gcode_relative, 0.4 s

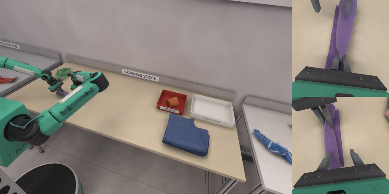R 632 -38 70, 13 36 -92, 99 -3 12, 64. L 609 92 26, 16 -37 -91, -97 10 -21, 10. Base. Camera -236 -860 901, 76 18 -62, 29 -96 7

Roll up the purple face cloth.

T2 G91 G1 X1.0 Y-0.4 Z0.6 A0.1 B1.5 C0.3 S6.9
